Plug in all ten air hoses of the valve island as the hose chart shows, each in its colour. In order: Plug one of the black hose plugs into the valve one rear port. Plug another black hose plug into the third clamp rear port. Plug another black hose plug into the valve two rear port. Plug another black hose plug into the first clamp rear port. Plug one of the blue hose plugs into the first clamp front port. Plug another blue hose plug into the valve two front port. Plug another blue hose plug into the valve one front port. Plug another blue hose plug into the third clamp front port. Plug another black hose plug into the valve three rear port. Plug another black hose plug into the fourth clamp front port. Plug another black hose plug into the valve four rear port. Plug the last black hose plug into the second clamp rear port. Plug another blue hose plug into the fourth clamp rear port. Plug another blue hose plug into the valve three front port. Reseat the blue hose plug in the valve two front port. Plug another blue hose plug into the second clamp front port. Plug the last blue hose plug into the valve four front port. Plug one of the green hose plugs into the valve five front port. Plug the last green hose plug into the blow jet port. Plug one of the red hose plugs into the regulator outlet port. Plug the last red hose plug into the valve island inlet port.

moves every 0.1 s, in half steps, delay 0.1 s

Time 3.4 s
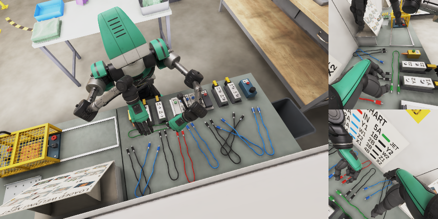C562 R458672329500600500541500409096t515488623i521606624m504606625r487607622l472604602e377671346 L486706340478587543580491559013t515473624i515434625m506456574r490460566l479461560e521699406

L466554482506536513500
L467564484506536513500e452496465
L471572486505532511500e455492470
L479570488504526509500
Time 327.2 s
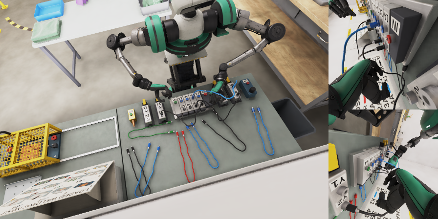C562 R481709378544546423587500550010t518529606i517565607m507543574r490540566l479539559e398674472 L564722371539550423589500546011t518472606i518434608m507457574r490460566l479461560e637664453

L508508434527474511500
L504508443525476512500
L502506454526478513500e475484449
L499504464527482515500
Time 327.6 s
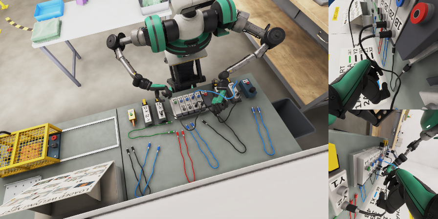C562 R481709378544546423587500550010t518529606i517565607m507543574r490540566l479539559e398674472 L566724359546566441580498560011t518472606i517434608m507457574r490460566l479461560e632662442

L496504469530486518500
L492502471529490521500
L492502474530490523500
L490502475530492523500
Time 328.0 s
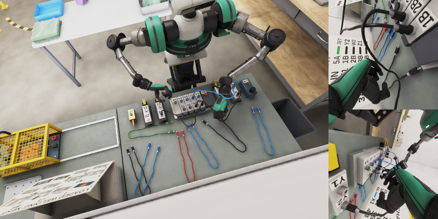C562 R481709378544546423587500550010t518529606i517565607m507543574r490540566l479539559e398674472 L565726354542582460575494566011t518472606i517434608m507457574r490460566l479461560e629659435

L490502475529492521500
L488504476529490521500
L484504477529490521500e476488473
L481502477530490523500
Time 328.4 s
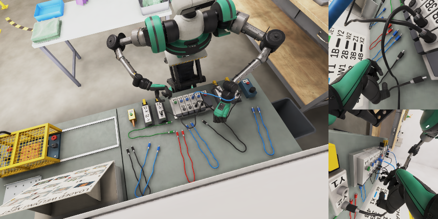C562 R481709378544546423587500550010t518529606i517565607m507543574r490540566l479539559e398674472 L562727350531593481571491570011t518472606i517434608m507457574r490460566l479461560e624657430

L481500479526492521500
L488500486519494514500
hold
L501494494
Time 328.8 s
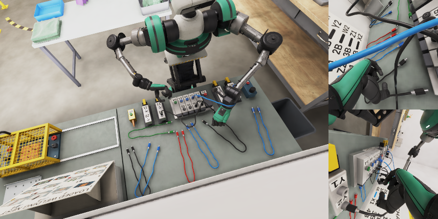C562 R481709378544546423587500550010t518529606i517565607m507543574r490540566l479539559e398674472 L559728348520598493568491572011t518472606i517434608m507457574r490460566l479461560e621657427

hold
hold
hold
hold
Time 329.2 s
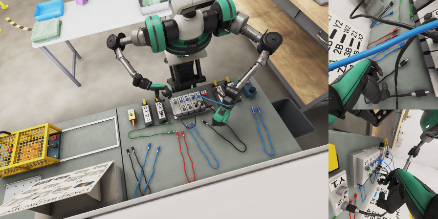C562 R481709378544546423587500550010t518529606i517565607m507543574r490540566l479539559e398674472 L558728347520598492568492573011t518472606i517434608m507457574r490460566l479461560e622657427

hold
hold
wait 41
L505496497
L513492501504504492500
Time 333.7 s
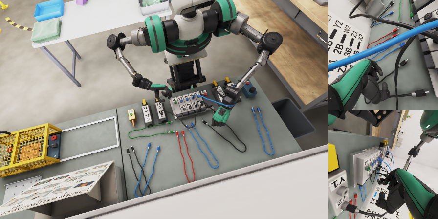C562 R481709378544546423587500550010t518529606i517565607m507543574r490540566l479539559e398674472 L558728347520598492568492573011t518472606i517434608m507457574r490460566l479461560e622657427

L523488506497508485500
L525488512488510479500
L521492520482510478500
L517496525480510478500
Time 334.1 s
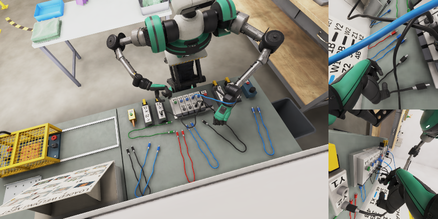C562 R481709378544546423587500550010t518529606i517565607m507543574r490540566l479539559e398674472 L562726348529594482571491570011t518472606i517434608m507457574r490460566l479461560e625655431

L513498525478510479500
L507498517485508486500
hold
hold
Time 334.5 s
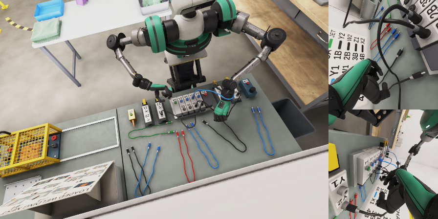C562 R481709378544546423587500550010t518529606i517565607m507543574r490540566l479539559e398674472 L565725352539587469573491567011t518472606i517434608m507457574r490460566l479461560e627656434

hold
L499500506493502497500
L499502513485502493500e507504510
L503504522476506487500
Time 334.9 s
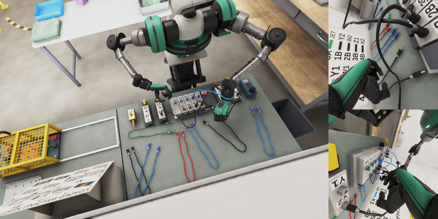C562 R481709378544546423587500550010t518529606i517565607m507543574r490540566l479539559e398674472 L565725352539585466574492567011t518472606i517434608m507457574r490460566l479461560e628657435

L504502527471508483500
L504502531470510482500
L504496531471512483500
L503494537473516485500
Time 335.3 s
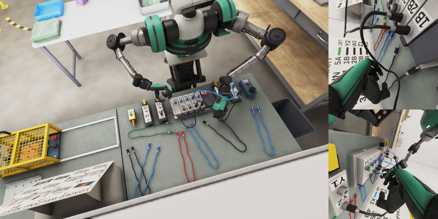C562 R481709378544546423587500550010t518529606i517565607m507543574r490540566l479539559e398674472 L566725357546573449577496564011t518472606i517434608m507457574r490460566l479461560e631660440

L501492543474520487500
L497492556472524488500
L491492565475526488500e526508555
L487492570475526488500
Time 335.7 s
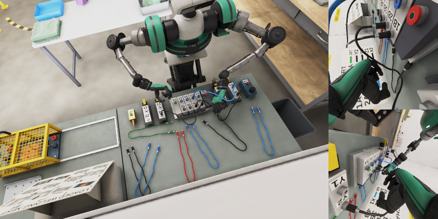C562 R481709378544546423587500550010t518529606i517565607m507543574r490540566l479539559e398674472 L566723366543557430585500552011t518472606i517434608m507457574r490460566l479461560e636663450

L484492567476526490500
L481496564477528492500
L482496559478530493500
L482498554479530495500
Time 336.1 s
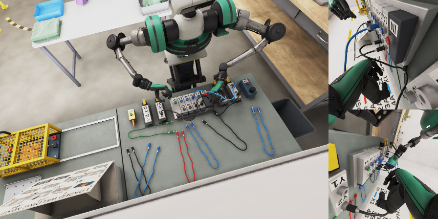C562 R481709378544546423587500550010t518529606i517565607m507543574r490540566l479539559e398674472 L562721378532542415594501535011t518472606i517435608m507457574r490460566l479461560e640665462

L479496551482532495500
L479498544485530496500e509494538
L482498537488524496500
L484500530491516497500
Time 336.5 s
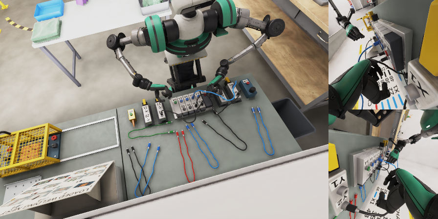C562 R481709378544546423587500550010t518529606i517565607m507543574r490540566l479539559e398674472 L557720388514531406599501515011t518472606i517435608m507457574r490460566l479461560e642664470

L490500524
L496500515
hold
hold
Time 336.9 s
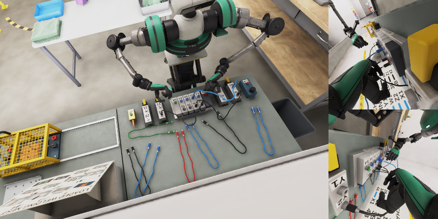C562 R481709378544546423587500550010t518529606i517565607m507543574r490540566l479539559e398674472 L555720392510528404599500510011t518472606i517435608m507457574r490460566l479461560e642665472

hold
hold
hold
hold
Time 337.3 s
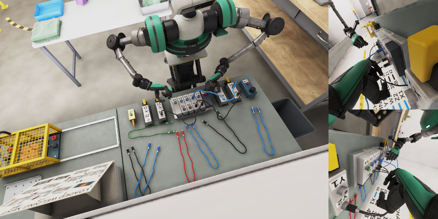C562 R481709378544546423587500550010t518529606i517565607m507543574r490540566l479539559e398674472 L555720392510528404599500510011t518472606i517435608m507457574r490460566l479461560e642665472

hold
hold
hold
hold
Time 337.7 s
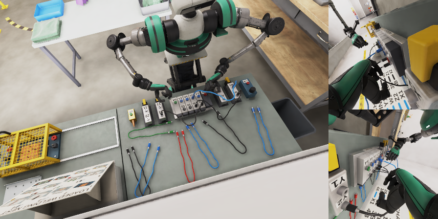C562 R481709378544546423587500550010t518529606i517565607m507543574r490540566l479539559e398674472 L555720392510528404599500510011t518472606i517435608m507457574r490460566l479461560e642665472

hold
R500496500 L500496500
R500484500e502496503 L500484500e498498518
R500470500e505486507 L500468500e496490529
R501454502e505474507 L498454501e494476533
R499444503e502466503 L498446501e493466529
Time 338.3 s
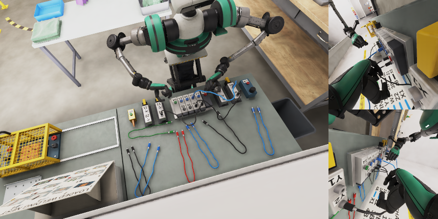C562 R481705378544546423587500550010t518529606i517565607m507543574r490540566l479539559e398672473 L555715391510528404599500511011t518472606i517435608m507457574r490460566l479461560e641662477

R498440501500500500500e499460503 L500440500e495462528
R499448498e498462501 L502448499e496462522
R501456497e500464500 L500454500e495464518
R502458499e500462500 L500458500e495464513
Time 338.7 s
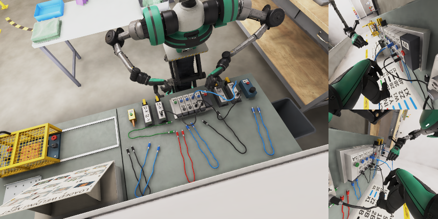C562 R481694378544546423587500550010t518529606i517565607m507543574r490540566l479539559e398664473 L555704392510528404599500511011t518472606i517435608m507457574r490460566l479461560e640655481

R500454500e500460500 L500454500e495464513
R499456503e500460500 L500458500e495466513
R500458500e501462502 L498458501e495468513
R500460500e503462501 L500460500e493466515
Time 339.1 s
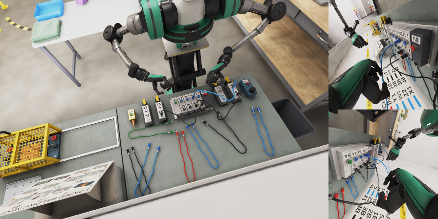C562 R481685378544546423587500550010t518529606i517565607m507543574r490540566l479539559e398656473 L555695392510528404599500510011t518472606i517435608m507457574r490460566l479461560e639648484

R500458500e503462501 L500458500e494466516
R500464500e504464502 L500464500e491472516
R500478500e504474502 L500478500e490484517
hold
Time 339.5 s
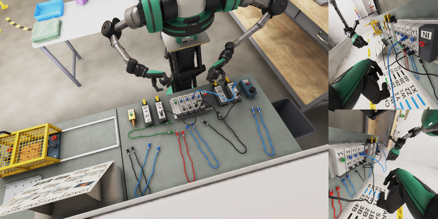C562 R481677378544546423587500550010t518529606i517565607m507543574r490540566l479539559e399649473 L555688392510528404599500511011t518472606i517435608m507457574r490460566l479461560e638642487

R500500500
hold
hold
hold
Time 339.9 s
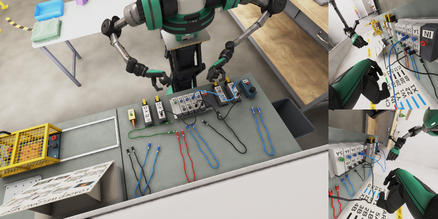C562 R481677378544546423587500550010t518529606i517565607m507543574r490540566l479539559e399649474 L555688392510528404599500510011t518472606i517435608m507457574r490460566l479461560e637643488

R499500491498506494500 L498496494504496502500t500501500i500499500
R498502480496510488500 L494496487507492503500t499507500i499493500
R497506468495516482500 L491496480511488505500t498510501i499488500
R497508461493522476500 L490496475513484505500t497512506i498484507
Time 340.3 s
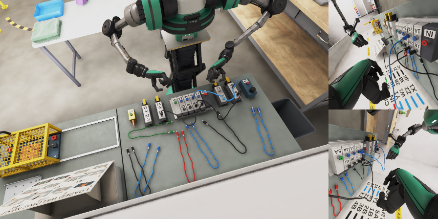C562 R481677375543542420589496546010t518529606i517565607m507543574r490540566l479539559e402653474 L555687390513531406599501514017t517475606i517431608m507457574r490460566l479461560e637644485

R496510459493524473500 L491496472515480507500t497515513i499487512
R496508459491524472500 L490496475516480506500t498513512
R497508461491524472500 L490498475516482506500i500496506
R498508462492524474500 L490496475516482506500t500503502i499497503
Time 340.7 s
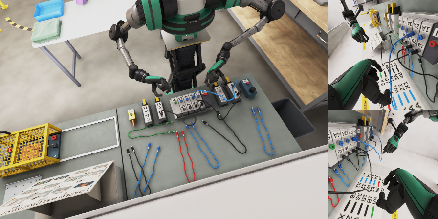C562 R480679366536530412593481532010t518529606i517565607m507543574r490540566l479539559e412664478 L553687385523541412596503527042t514492619i516415619m507457574r490460566l479461560e634648477

R498508462492524474500 L491496472516480506500
R500508461493524476500 L491496472515480504500t501500500
R500508461503524483500 L489498474513480505500
R501506463514522495500 L489496474515482507500
